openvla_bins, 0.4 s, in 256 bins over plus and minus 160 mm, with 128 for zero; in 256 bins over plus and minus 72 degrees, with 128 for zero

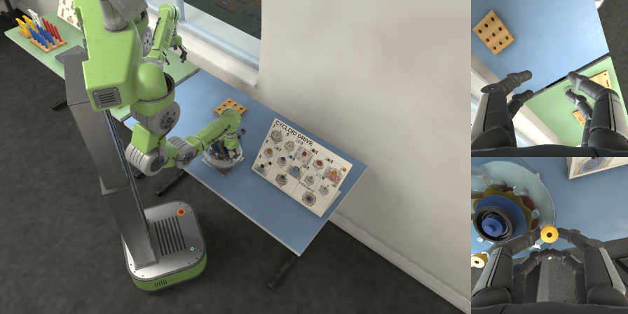R -32 -7 1697, -4 63 78, 62 63 -48, 19, tips 18 -18 146, 18 18 146, -18 6 142, -18 -5 142. L -310 -498 1810, -3 62 78, -96 20 -20, 56, tips 19 36 146, 18 -36 146, -18 -36 146, -18 36 146. Base. Camera 1462, 4 -62 -78

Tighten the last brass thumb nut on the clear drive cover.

126 119 136 125 183 197 10 128 124 131 128 133 132 128 132 131 128 124 131 128 128 128 128 128 128 114 128 128 128 128 128 128 128 128 128 128 128 128 128 128 128
